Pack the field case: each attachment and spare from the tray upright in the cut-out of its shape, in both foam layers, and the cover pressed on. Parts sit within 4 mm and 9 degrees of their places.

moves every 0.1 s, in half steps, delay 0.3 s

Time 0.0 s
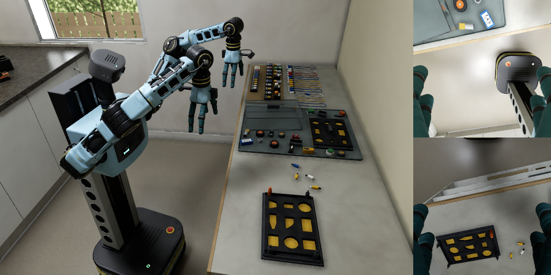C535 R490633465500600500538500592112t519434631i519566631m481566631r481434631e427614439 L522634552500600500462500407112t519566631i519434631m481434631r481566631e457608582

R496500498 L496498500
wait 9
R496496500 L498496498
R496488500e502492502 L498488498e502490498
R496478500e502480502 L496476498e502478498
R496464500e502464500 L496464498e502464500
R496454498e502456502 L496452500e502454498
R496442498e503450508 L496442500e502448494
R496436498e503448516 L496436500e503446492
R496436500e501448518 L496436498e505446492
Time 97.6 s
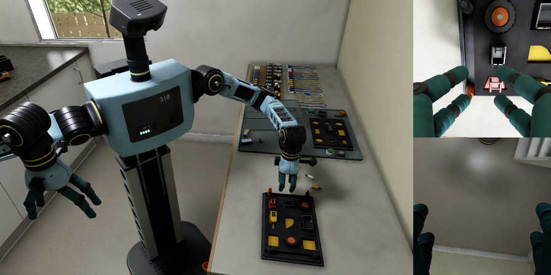C535 R414621361500600501600500499112t519434631i519566631m481566631r481434631e349598383 L563692445500600501484501401028t519522631i519478631m481478631r481522631e549643521

B452549499
B452549499
R500500500 B452548500
B454546499
B458543499
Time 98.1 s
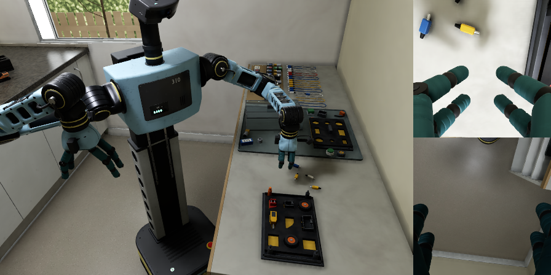C535 R420621394500600500600500499112t519434631i519566631m481566631r481434631e354598415 L569692477500600501483501401028t519522631i519478631m481478631r481522631e556643552

B463538499
B469531500
B476524500
B483517500
B491509500
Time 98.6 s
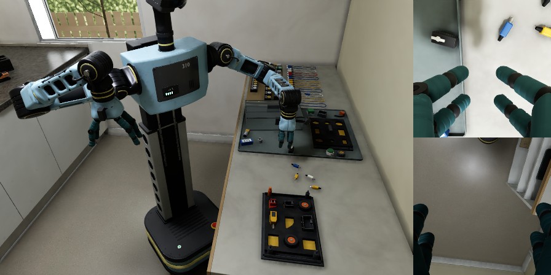C535 R426621424500600500600500499112t519434631i519566631m481566631r481434631e361598447 L575692507500600500483500401028t519522631i519478631m481478631r481522631e562643584

hold
hold
hold
hold
hold
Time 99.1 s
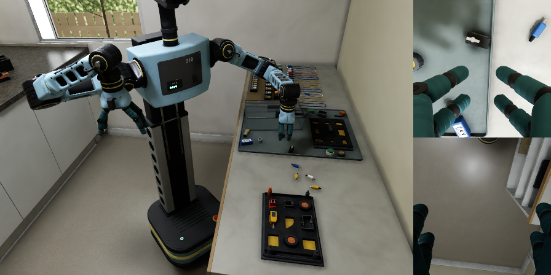C535 R428621438500600500600500499112t519434631i519566631m481566631r481434631e362598458 L577692521500600500483500401028t519522631i519478631m481478631r481522631e564643595

hold
hold
hold
hold
hold
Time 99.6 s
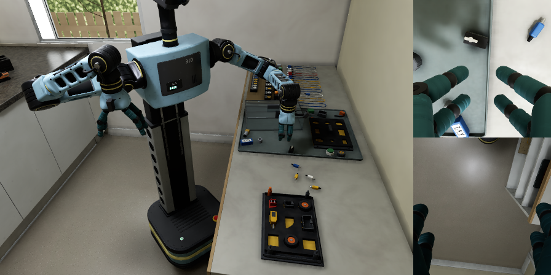C535 R428621437500600500600500499112t519434631i519566631m481566631r481434631e362598458 L577692520500600501483501401028t519522631i519478631m481478631r481522631e564643595

hold
L505498512500502500500t500499500i500501500m500501500r500499500
L514498525500506500500t500495498i500507498m500507498r500494498
L523498542500510500500t500497500i500503500m500502500r500497500
L533498554500512500500t500495499i500507498m500507498r500493498
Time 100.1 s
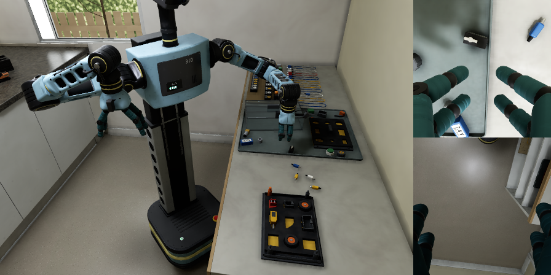C535 R428621437500600500600500499112t519434631i519566631m481566631r481434631e362598458 L577692520500600501483501401028t519522631i519478631m481478631r481522631e564643595

L543498571500516500500t500502501i500499501m500499501r500501501e498442556
L553498582500518500500t500496499i500507498m500507498r500494498
L560496590500522500500t500501501i500498501m500497501r500502501e474470558
L564494594500522498500i500498501
L565496603500522498500
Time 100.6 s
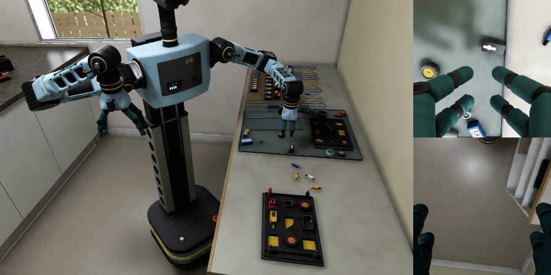C535 R428621437500600500600500499112t519434631i519566631m481566631r481434631e362598458 L583692529500600500476500403019t519518630i519483630m481484630r481517630e564635603

L565498605502522498500t500501500m500498501
L563500604502522500500
L563502602502524500500
L563502602502524500500
L566500601502524498500
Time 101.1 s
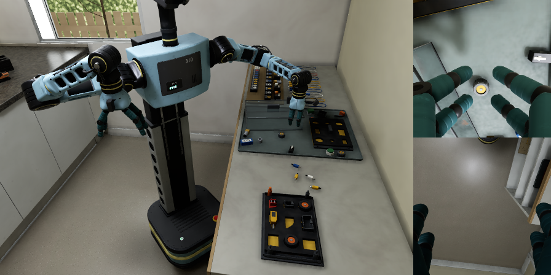C535 R428621437500600500600500499112t519434631i519566631m481566631r481434631e362598458 L595691547500600499462499408021t519519631i519482631m481481631r481518631e556633615

L566500601502522498500
L564500600502522498500
L561502602502522498500
L559500602502524498500
L561500602502524498500
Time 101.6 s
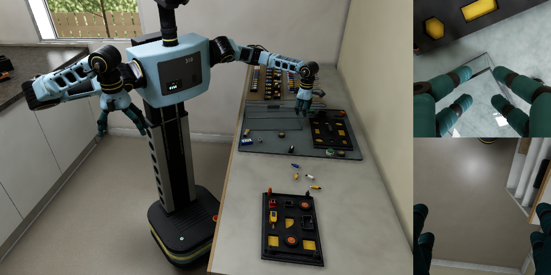C535 R428621437500600500600500499112t519434631i519566631m481566631r481434631e362598458 L611691571500600499444499417022t519519631i519481631m481481631r481519631e551634619

L564500600502522498500
L560506594502520500500
L555514582500518500500
L540534561500514498500
L523550540
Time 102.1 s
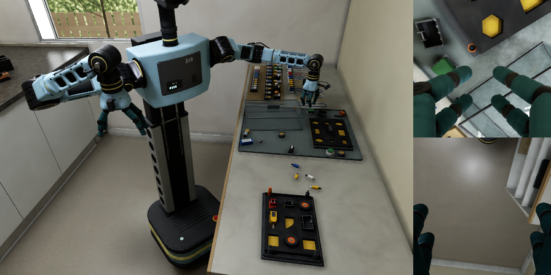C535 R428621437500600500600500499112t519434631i519566631m481566631r481434631e362598458 L625691593500600499431499428022t519519631i519481631m481481631r481519631e553631619

L509554519502504498500
L502550506
L500536502
L500524500
L498512500
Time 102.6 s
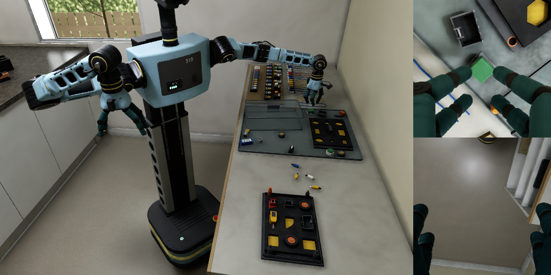C535 R428621437500600500600500499112t519434631i519566631m481566631r481434631e362598458 L634698605500600499424499435022t519519631i519481631m481481631r481519631e559628614

hold
hold
hold
L498504502
L498512502
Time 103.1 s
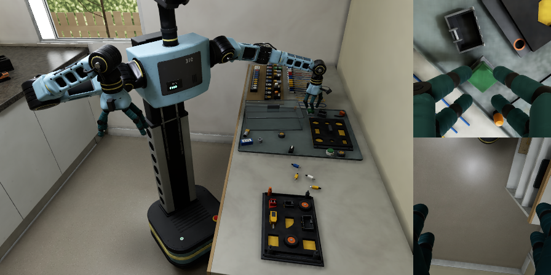C535 R428621437500600500600500499112t519434631i519566631m481566631r481434631e362598458 L634705606500600500424499435022t519519631i519481631m481481631r481519631e560629612

L498518502500498498500
L498522502
L498520502
L498518502
L498514500
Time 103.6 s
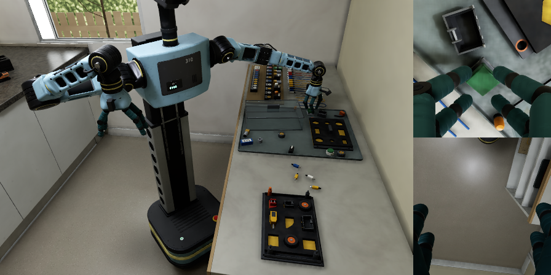C535 R428621437500600500600500499112t519434631i519566631m481566631r481434631e362598458 L634706606500600500424500435022t519519631i519481631m481481631r481519631e561630611

L496510500
L496506502
hold
hold
hold
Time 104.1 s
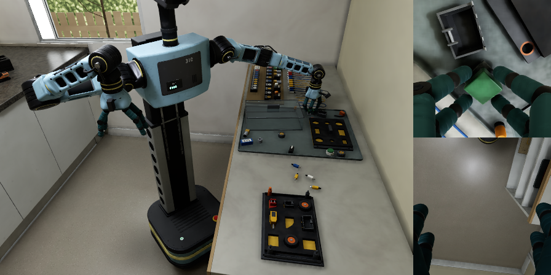C535 R428621437500600500600500499112t519434631i519566631m481566631r481434631e362598458 L634711606500600500425500434022t519519631i519481631m481481631r481519631e561632610

Lt500495500i500505500m500505500r500496500
hold
Lt500495500i500505500m500506500r500496500
Lt500495500i500505500m500506500r500496500
Lt500499500i500505500m500506500r500496500
Li500501500m500501500r500496500
Lt500496498i500506497m500506497r500496498
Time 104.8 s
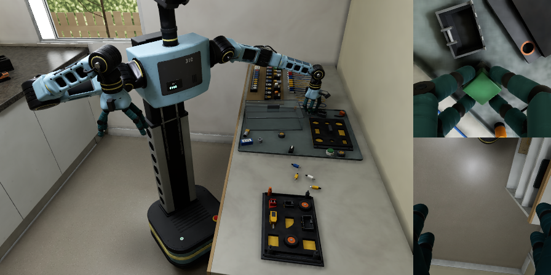C535 R428621437500600500600500499112t519434631i519566631m481566631r481434631e362598458 L634711606501600500425500434014t519515631i519485631m481485631r481515631e561632610

Lt500490496i500512494m500513494r500489495
Lt500490496i500515493m500515493r500487494
Li500513495
hold
Li500510496r500487495
Lr500487494
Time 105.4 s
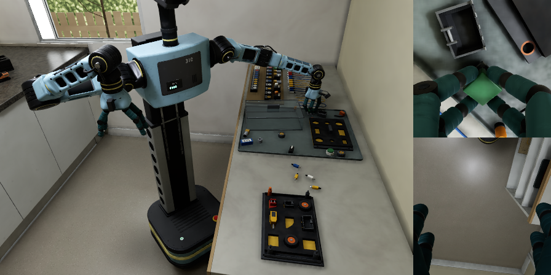C535 R428621437500600500600500499112t519434631i519566631m481566631r481434631e362598458 L634711606501600500425500434007t519511630i519489630m481489631r481513630e561632610

hold
L498496500
L498486500m500510496r500489496
L498472500m500508496r500491496
L498452500
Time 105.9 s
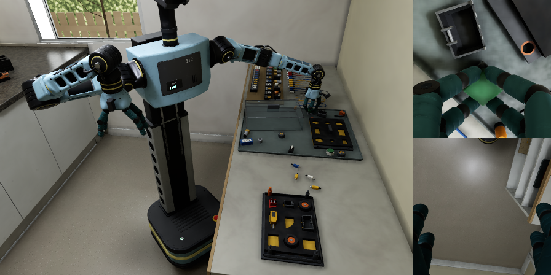C535 R428621437500600500600500499112t519434631i519566631m481566631r481434631e362598458 L634711606501600500425500434002t519509629i519492630m481491630r481511630e561632610

L498436500e493482520
L498420500i500509496m500509496r500490496
L500412500t499493497i500511495m500511495r500489495
L498414500t499492497i500513494m500513494r500487494
L496424500i500514493m500514493r500486493
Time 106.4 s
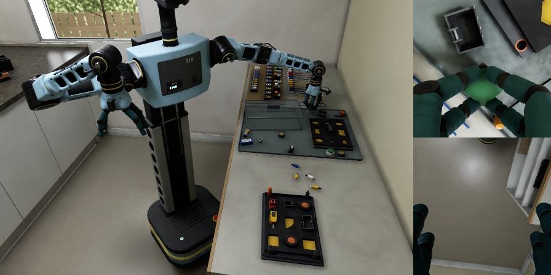C535 R428621437500600500600500499112t519434631i519566631m481566631r481434631e362598458 L634704606501600500425500434002t519509629i519492630m481492629r481510629e560629613

L496440500
L496454500t500492496
L498472500
hold
hold
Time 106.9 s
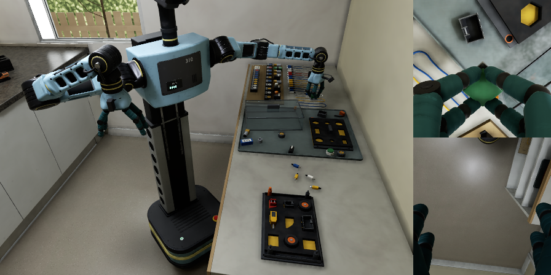C535 R428621437500600500600500499112t519434631i519566631m481566631r481434631e362598458 L634687606501600499424501434000t519509629i519492629m481493629r481509629e558626616

hold
hold
L496498502
B502498500
B507493500
B515485500
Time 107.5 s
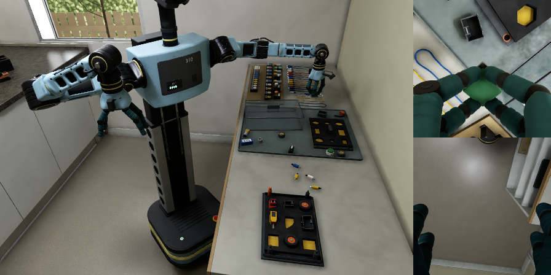C535 R428621437500600500600500499112t519434631i519566631m481566631r481434631e362598458 L634684605501600500425500434000t519509629i519492629m481493629r481509629e558625616

L496494494502500500500 B523477500
B531469500
B537463500
L498498496 B542458500
B546455500
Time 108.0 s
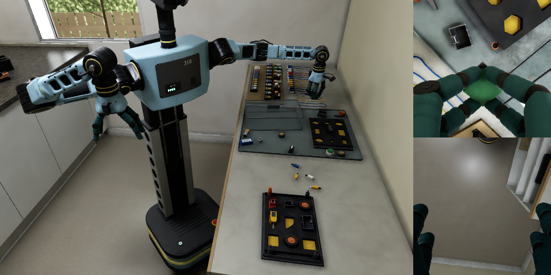C535 R426620428500600499600500499112t519434631i519566631m481566631r481434631e361598450 L632684597500600500425500434000t519509629i519492629m481493629r481509629e556625609

Lt499492497i501513493m501513494r501486493 B548453500
B549452500
B548452500
B546455500
B542458500
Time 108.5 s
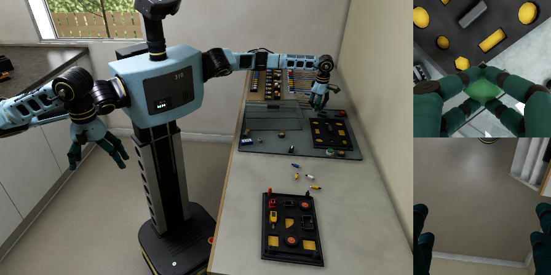C535 R421621395500600500600500499112t519434631i519566631m481566631r481434631e355598419 L626684564500600500425500434000t519509629i519492629m481493629r481509629e551625578

B537463500
B531469501
B525476501
B517484500
B508492500
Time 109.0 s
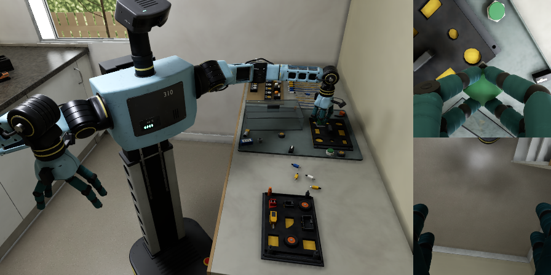C535 R415621364500600500600500499112t519434631i519566631m481566631r481434631e349598387 L621684532500600501425501434000t519509629i519492629m481493629r481509629e545625546

hold
hold
hold
hold
hold
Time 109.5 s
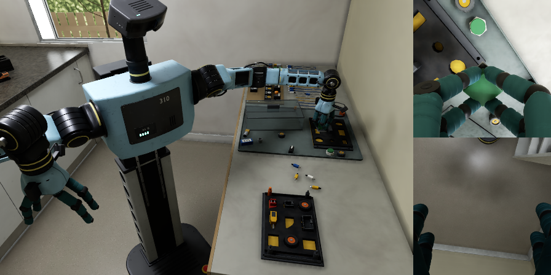C535 R413621356500600500600500499112t519434631i519566631m481566631r481434631e348598377 L619684525500600500425501434000t519509629i519492629m481493629r481509629e543625536

hold
hold
hold
hold
hold
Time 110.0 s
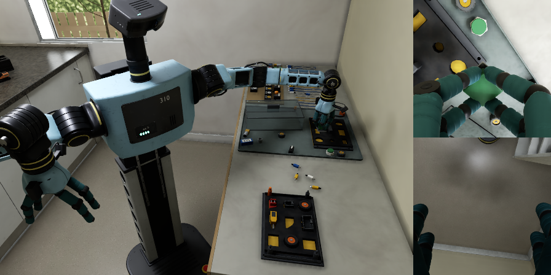C535 R414621356500600500600500499112t519434631i519566631m481566631r481434631e348598377 L619684525500600500425500434000t519509629i519492629m481493629r481509629e543625536

hold
hold
Le500508498
Li501513493m501512494r501486493e498520494
Le499528490
